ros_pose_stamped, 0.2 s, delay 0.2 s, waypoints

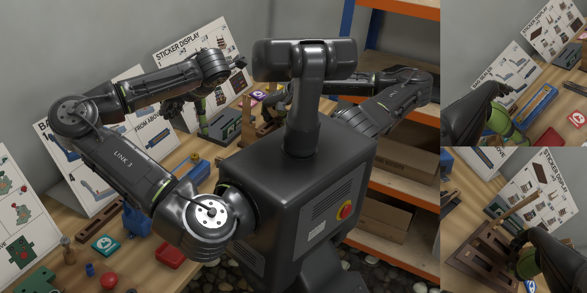R 432 -415 88, 3 -21 -98, 99 16 0, 24, tips 15 27 124, 24 66 125, 7 66 125, -10 43 56, -22 42 51. L 361 -4 304, 0 0 -100, -100 0 0, 96, tips 15 12 123, 21 -106 124, 4 -106 125, -13 -107 122, -28 -104 102. Base. Camera -399 578 946, 59 -53 -60, -67 -74 0
right_pose: {position: {x: 0.4321, y: -0.4148, z: 0.0885}, orientation: {x: 0.644, y: 0.757, z: -0.070, w: 0.081}}
right_gripper: {position: 0.0242}
right_thumb: {thumb_x: 0.0152, thumb_y: 0.0269, thumb_z: 0.1241}
right_index: {index_x: 0.0237, index_y: 0.0660, index_z: 0.1252}
right_middle: {middle_x: 0.0066, middle_y: 0.0661, middle_z: 0.1250}
right_ring: {ring_x: -0.0098, ring_y: 0.0428, ring_z: 0.0556}
right_little: {little_x: -0.0220, little_y: 0.0422, little_z: 0.0509}
left_pose: {position: {x: 0.3609, y: -0.0037, z: 0.3042}, orientation: {x: 0.707, y: -0.707, z: -0.002, w: 0.000}}
left_gripper: {position: 0.0960}
left_thumb: {thumb_x: 0.0150, thumb_y: 0.0120, thumb_z: 0.1231}
left_index: {index_x: 0.0211, index_y: -0.1056, index_z: 0.1242}
left_middle: {middle_x: 0.0040, middle_y: -0.1062, middle_z: 0.1253}
left_ring: {ring_x: -0.0126, ring_y: -0.1069, ring_z: 0.1215}
left_little: {little_x: -0.0281, little_y: -0.1044, little_z: 0.1022}
base: {forward: 0.0000, left: 0.0000, turn_left: 0.000}

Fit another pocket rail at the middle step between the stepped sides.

right_pose: {position: {x: 0.4329, y: -0.4147, z: 0.0733}, orientation: {x: 0.638, y: 0.762, z: -0.069, w: 0.082}}
right_gripper: {position: 0.0089}
right_thumb: {thumb_x: 0.0170, thumb_y: 0.0527, thumb_z: 0.1151}
right_index: {index_x: 0.0216, index_y: 0.0531, index_z: 0.1214}
right_middle: {middle_x: 0.0059, middle_y: 0.0541, middle_z: 0.1200}
right_ring: {ring_x: -0.0098, ring_y: 0.0416, ring_z: 0.0564}
right_little: {little_x: -0.0217, little_y: 0.0422, little_z: 0.0510}
left_pose: {position: {x: 0.3609, y: -0.0035, z: 0.3042}, orientation: {x: 0.707, y: -0.707, z: -0.001, w: 0.000}}
base: {forward: -0.0002, left: 0.0000, turn_left: 0.000}
